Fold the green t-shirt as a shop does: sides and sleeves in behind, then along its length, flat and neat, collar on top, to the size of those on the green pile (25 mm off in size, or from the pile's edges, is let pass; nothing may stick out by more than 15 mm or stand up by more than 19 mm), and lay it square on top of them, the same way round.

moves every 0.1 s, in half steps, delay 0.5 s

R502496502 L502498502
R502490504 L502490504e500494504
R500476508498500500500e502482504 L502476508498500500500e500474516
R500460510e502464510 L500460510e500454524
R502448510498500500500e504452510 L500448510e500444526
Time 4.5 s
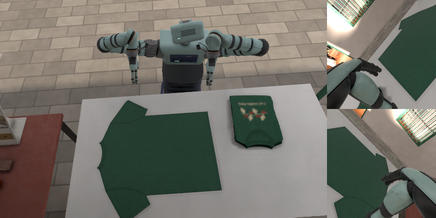C560 R453740443500600500495500400081t513490603i518589604m503589605e403737501 L552743440500600500505500600081t513510603i518411604m503410605e624723473

R502444508e506448508 L502446508498500500500e498444522
R502450502e506450508 L502452502e498448518
R500458498e504454510 L502458498e498452514
R500462498e502456510 L500460500e498454512
R502460500e504452510 L500458500e498454514
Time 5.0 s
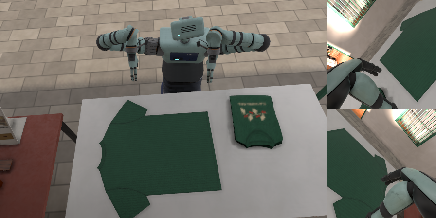C560 R453734444500600499495499400081t513490603i518589604m503589605e403733502 L552737440500600499505501600081t513510603i518411604m503410605e624718477

R502460502e504454510 L500460502e498456512
R500460502e504456508 L502462502e498458510
R500460500e504456506 L502462500e498456510
R502462498e504454506 L502462498502500500500e496456510
R502468496500500500500e504458506 L500468498e496460508
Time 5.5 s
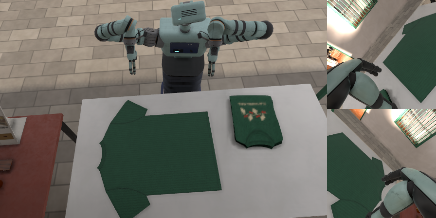C560 R453721445500600499495499400081t513490603i518589604m503589605e404719506 L552724441500600499505501600081t513510603i518411604m503410605e623702483

R502482498e502468504 L502482496e500470504
R500494498502500500500
L500498500
R502498500
R502494502498500500500
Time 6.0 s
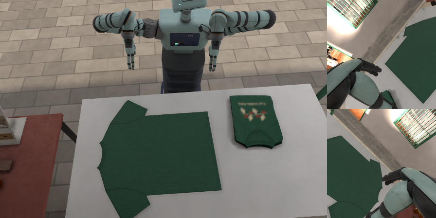C560 R453711444500600499495499400081t513490603i518589604m503589605e405706509 L552714440500600500505500600081t513510603i518411604m503410605e623690487

L502494504
L508496506502498498500
L522500504506492488500
L534504502508486478500
L540506499510484474500
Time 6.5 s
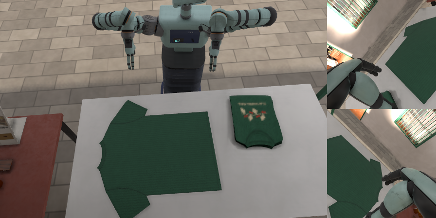C560 R453710443500600501495501400081t513490603i518589604m503589605e405702509 L552713439500600500505500600081t513510603i518411604m503410605e623686487

L540506499512484474500
L540506499510484474500
L540506501510484472500
L540506501510484472500
L540506499510484474500
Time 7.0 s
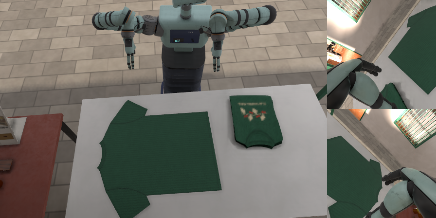C560 R453710443500600500495500400081t513490603i518589604m503589605e405702509 L558714439511599505498495600081t513510603i518411604m503410605e621684488

L542508499512484474500
L536506499510486476500
L520502502
hold
L502496504
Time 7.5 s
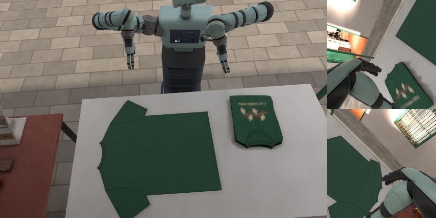C560 R453710443500600500495500400081t513490603i518589604m503589605e405702509 L569717439534592518480488597081t513510603i518411604m503410605e617680489

L502496504500500500500
hold
R506500502500500498500
R514506500502500490500
R524514500506500482500
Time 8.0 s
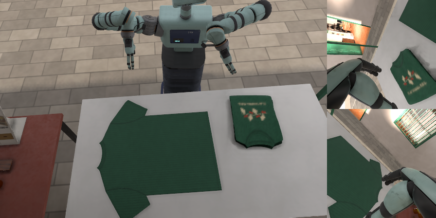C560 R453710443500600500495500400081t513490603i518589604m503589605e405702509 L575718439544586526471486595081t513510603i518411604m503410605e614678489

R534522500508502472500e496514494
R546528499511504460500e494516496
R556528501517506450500e494522492
R566526507523510438500e492526494
R574522509531516426500e490530496
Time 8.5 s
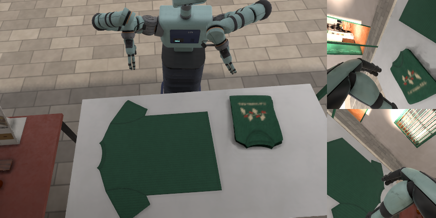C560 R456711443505600501495501400081t513490603i518589604m503589605e405702509 L575718439544586526471486595081t513510603i518411604m503410605e613677489

R578510511541524415500e488536496
R576496511553530407500e488540496
R566482505567536399500e486542500
R548468493582542391500e484546504
R524458478596548387500
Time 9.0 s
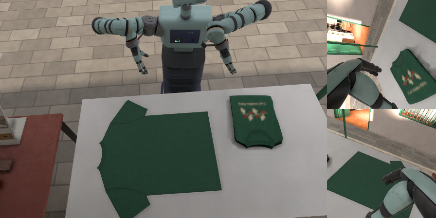C560 R472719444550586514493520402081t513490603i518589604m503589605e403708508 L575718439544586526471486595081t513510603i518411604m503410605e613677489

R495462456608552384500
R465476436620554382500
R437502421628556380500
R413536415632556380500
R397576419632558382500
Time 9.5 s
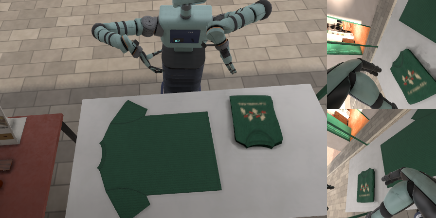C560 R490713443599499513510575434081t513490603i518589604m503590605e400718508 L575718439544586526471486595081t513510603i518411604m503410605e614677489

R389614436630560384500
R391642462624562386500
R400662491619564392500e490532528
R412670521613568400500e490520530
R427664547603570413500e492518528
